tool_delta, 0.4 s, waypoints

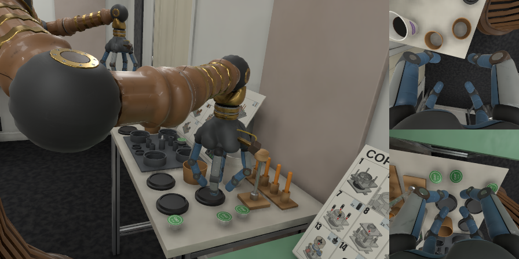R 90 365 652, -1 100 0, -98 -1 22, 46, tips 0 -32 179, 33 0 179, 0 33 179, -33 0 179. L -355 236 1431, 0 100 0, -11 0 -99, 96, tips 0 58 179, 58 0 179, 0 -57 179, -57 0 179. Base. Camera 453, 3 33 94, 100 -9 0

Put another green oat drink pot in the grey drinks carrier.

R543465529501500502500t500500500i500500499m500500499r500500500 L500500500500500500501t500500499i500500500m500500500r500500500 B500500500
